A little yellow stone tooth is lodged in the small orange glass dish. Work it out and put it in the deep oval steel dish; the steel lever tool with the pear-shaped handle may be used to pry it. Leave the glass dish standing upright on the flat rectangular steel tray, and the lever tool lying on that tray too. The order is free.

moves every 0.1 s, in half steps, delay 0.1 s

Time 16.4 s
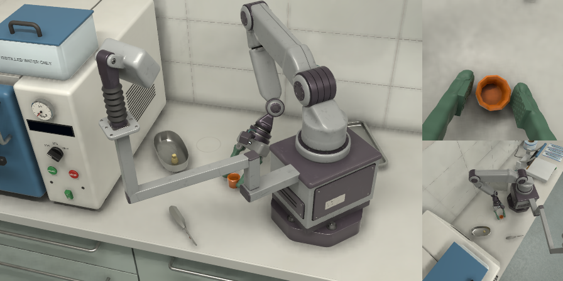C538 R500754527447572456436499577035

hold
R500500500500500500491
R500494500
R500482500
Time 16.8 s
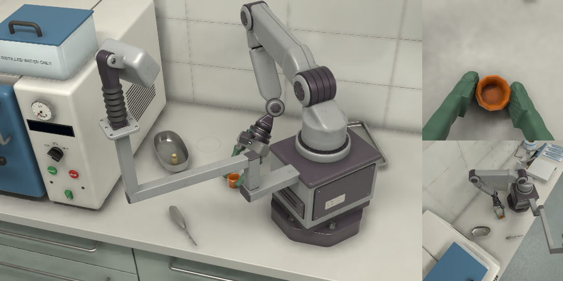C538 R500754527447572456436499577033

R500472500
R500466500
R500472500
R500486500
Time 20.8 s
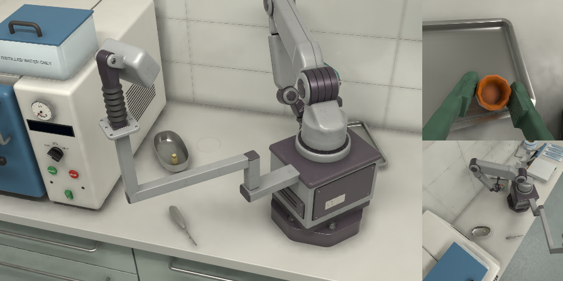C538 R579749548568571484476502403033

R504518499498490501500
R502514499
R500508500
hold
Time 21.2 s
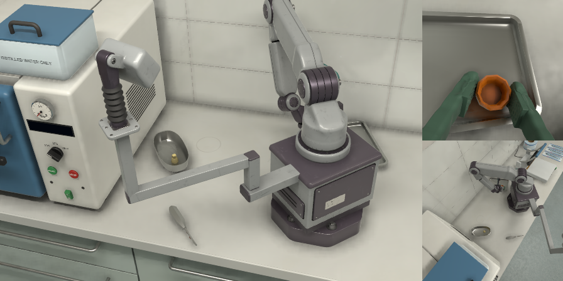C538 R580752548569571488482501402033

hold
hold
R500500500500500500515
hold
hold
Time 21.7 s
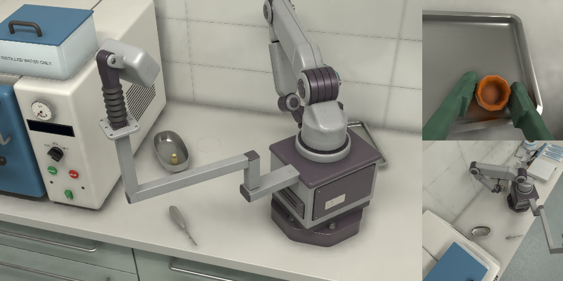C538 R580752548569572488481501402034

hold
hold
hold
R488482504501504502500
R472464506501508502500
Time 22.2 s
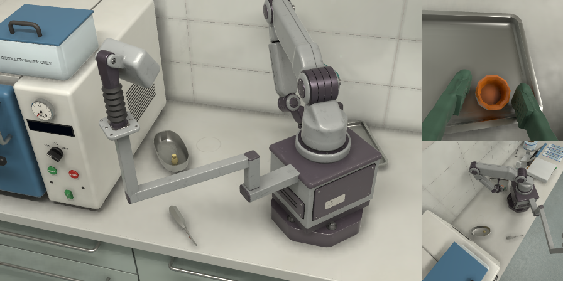C538 R580752548569572488481501402048

R450462507503512500500
R433470508504516502500
R419482506508516504500
R414494502508516504500
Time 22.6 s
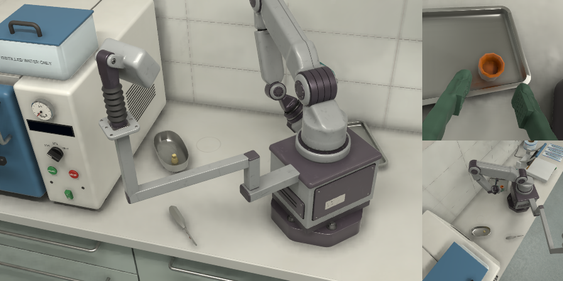C538 R568744550566573483472504404048

R412500496507516502500
R409504489507516502500
R406506478507516502500
R406506468507516502500
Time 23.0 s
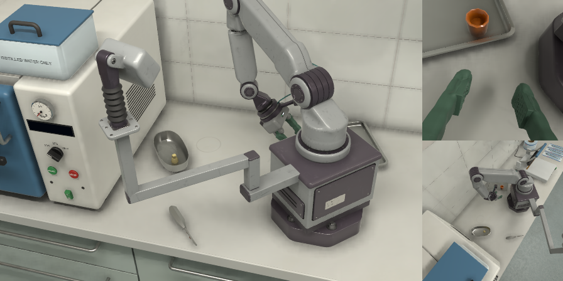C538 R548744548563575480461509408048

R404506459505518504500
R404506452504518505500
R406506448502518506500
R406504445502520506500
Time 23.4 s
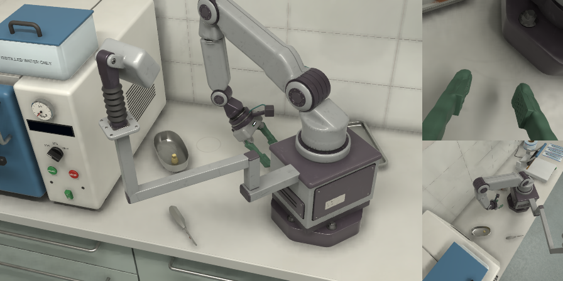C538 R527745538558578476450511414048

R406504445502520506500
R407504447502520506500
R406502445500518507500
R406502445499518508500
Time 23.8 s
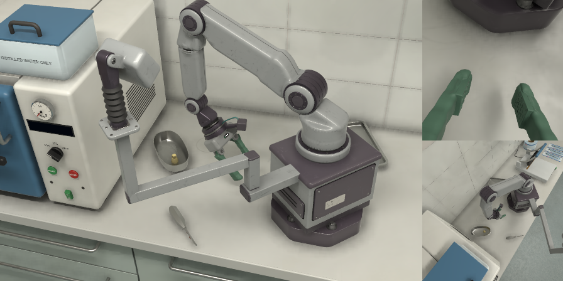C538 R507746526551581471438511422048

R408502444499520508500
R409502443499520508500
R408502441499518508500
R408500441499518508500
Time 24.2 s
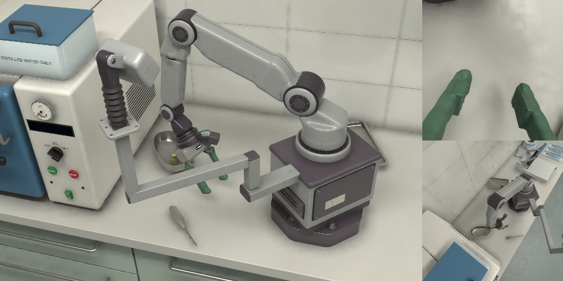C538 R487746514542584465428507431048

R409500443499520508500
R416500445498518507500
R432500456498514507500
R450500467498512507500
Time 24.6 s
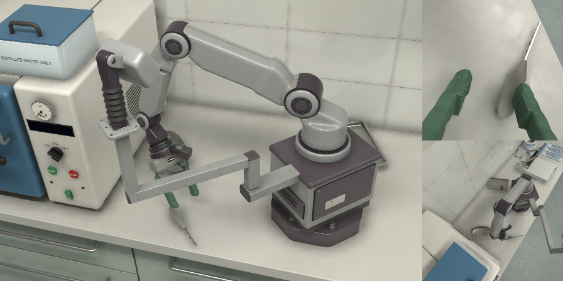C538 R468746501533585459420502440048

R474502482
hold
hold
hold
hold
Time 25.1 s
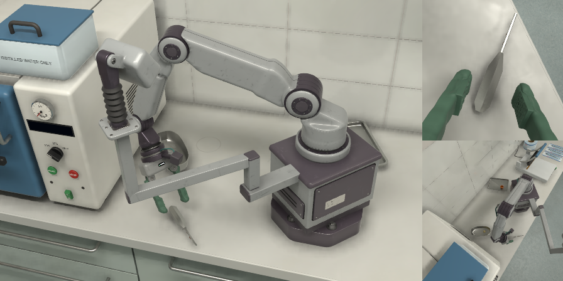C538 R463746498529586457417500444048

R505516496
R508532491
R510536487
R507530490
